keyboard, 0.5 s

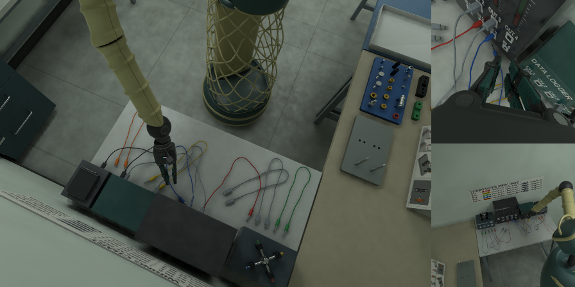R -159 1057 217, 11 76 -63, -99 0 -17, 18. Base. Camera 1175, 2 95 32, 100 -2 0

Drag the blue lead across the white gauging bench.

> a5 f33 s20 q1
